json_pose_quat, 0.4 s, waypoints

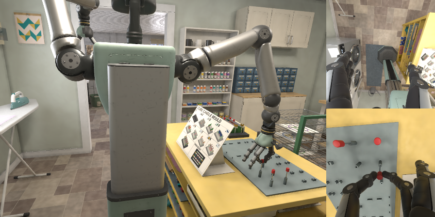R -53 -637 943, 0 0 -100, -1 100 0, 9, tips 0 -16 144, 23 84 142, 0 10 146, -23 87 141. L 502 220 1436, 0 0 -100, 0 -100 0, 126, tips 0 76 145, 23 -74 147, 0 -74 147, -23 -74 147. Base. Camera -775 54 1432, 94 -23 -26, -23 -97 3
{"right": {"position": [-0.053, -0.637, 0.943], "rotation": [0.001, -0.004, 1.000, 0.000], "gripper": 0.009, "thumb": [0.000, -0.016, 0.144], "index": [0.023, 0.084, 0.142], "middle": [0.000, 0.010, 0.146], "ring": [-0.023, 0.087, 0.141]}, "left": {"position": [0.502, 0.220, 1.436], "rotation": [0.001, -1.000, 0.000, 0.000], "gripper": 0.126, "thumb": [0.000, 0.076, 0.145], "index": [0.023, -0.074, 0.147], "middle": [0.000, -0.074, 0.147], "ring": [-0.023, -0.074, 0.147]}, "base": [0.000, 0.000, 0.000]}

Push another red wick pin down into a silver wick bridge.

{"right": {"position": [-0.052, -0.637, 0.994], "gripper": 0.000, "thumb": [0.000, -0.007, 0.141], "index": [0.023, 0.082, 0.144], "middle": [0.000, -0.005, 0.139], "ring": [-0.023, 0.081, 0.143]}, "left": {"position": [0.502, 0.221, 1.436]}}
